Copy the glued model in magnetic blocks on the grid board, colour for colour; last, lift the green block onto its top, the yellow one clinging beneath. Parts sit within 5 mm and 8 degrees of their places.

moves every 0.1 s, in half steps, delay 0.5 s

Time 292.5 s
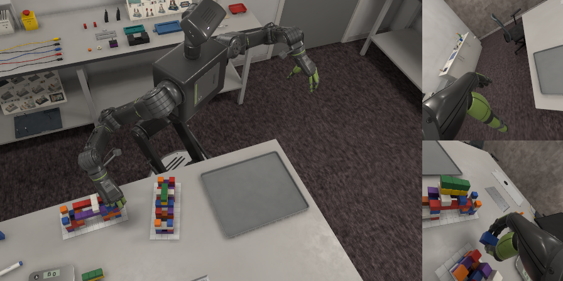C554 R426822405500600497568498427019t515529624i524563625m506563625r490542556l478542551e409800491 L616773534501600500421500561096t515512623i521394624m504394625r487393622l472396602e588768611

R460500492500574500500
R460500492501572502500
R458500493503574501500
R460498492500574500500
R460498492500574500500
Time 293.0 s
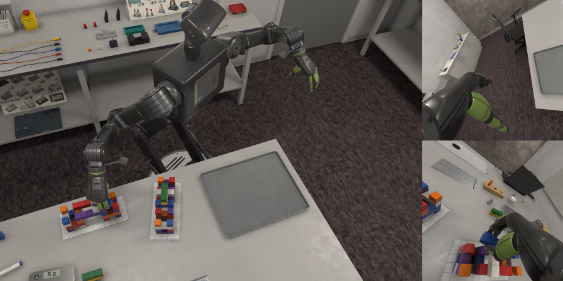C554 R413822404500600499498499400019t515529624i524563625m506563625r490542556l478542551e417806496 L616773534501600500420500561096t515512623i521394624m504394625r487393622l472396602e588768611

R455500492502574499500
R445502491503572501500
R447510490503558501500
R460524492501534502500
R476526496501514502500
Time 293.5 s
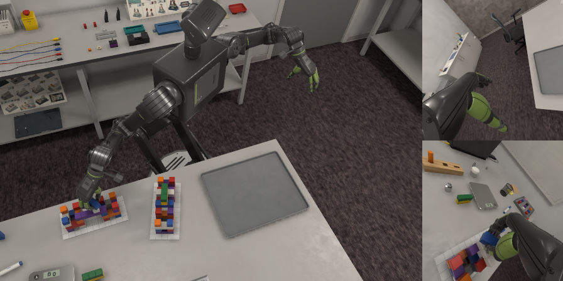C554 R402822402500600498435499424019t515529624i524563625m506563625r490542556l478542551e422812489 L616773534501600500421500561096t515512623i521394624m504394625r487393622l472396602e588768611

R490514499
hold
hold
hold
hold
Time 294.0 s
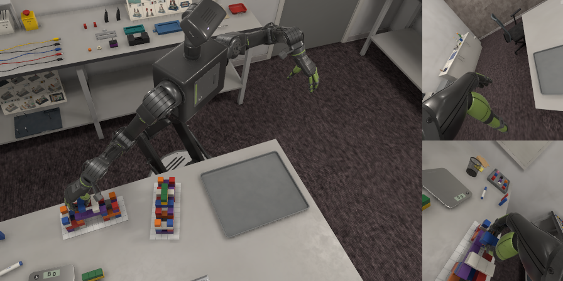C554 R389825401500600498407500464019t515529624i524563625m506563625r490542556l478542551e424815476 L616773534501600500421500561096t515512623i521394624m504394625r487393622l472396602e588768611

hold
R501498497
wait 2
R502500499
hold
R502502499
R502516499499498498500
R502532499499496498500
R502534499
R502526499
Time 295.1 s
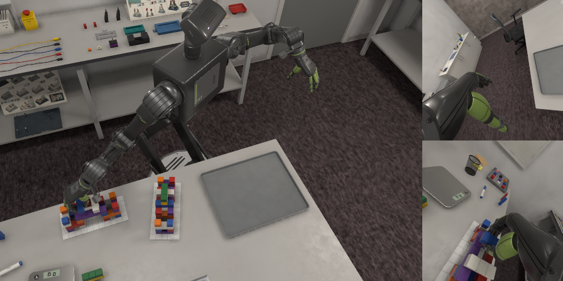C554 R389826400500600499407500464019t515529624i524563625m506563625r490542556l478542551e424815476 L616773534501600500421500561096t515512623i521394624m504394625r487393622l472396602e588768611

R502516499
R501508497
hold
hold
R500500500
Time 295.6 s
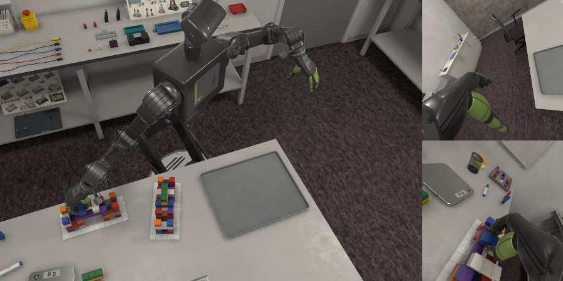C554 R389832400501600498407500463019t515529624i524563625m506563625r490542556l478542551e427816478 L616773534501600500421500561096t515512623i521394624m504394625r487393622l472396602e588768611

hold
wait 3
R500500500
hold
hold
hold
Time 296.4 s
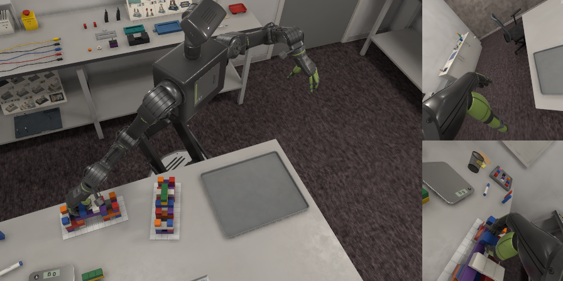C554 R389834400501600498407500463019t515529624i524563625m506563625r490542556l478542551e428817479 L616773534501600500421500561096t515512623i521394624m504394625r487393622l472396602e588768611

Rt501516495i498492497m500493497
Rt500501500i500499500m500499500
Rt500498500i500502500m500502500
Rt500496500i500504500m500504500
Rt500495500i500506500m500507500r500499502l500499501
Ri500505500m500506500r500499504l500500503
Rt500498500m500503500l500499504
Rr500499506
R502494499l501497504
R500482500r500500504l501498503
R499468498r500500502l501499503
